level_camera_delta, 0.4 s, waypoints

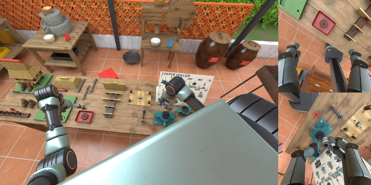R 169 658 317, -1 100 3, -60 -3 80, 12, tips 0 -15 145, 12 17 147, -12 11 146. L -429 669 269, 0 100 0, 90 0 44, 126, tips 0 75 145, 12 -74 147, -12 -74 147. Base. Head -26 57. Camera 1680, 0 84 54, 100 0 0

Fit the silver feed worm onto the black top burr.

R544496503499494501488t500514494i500485495m500492497 L500500500
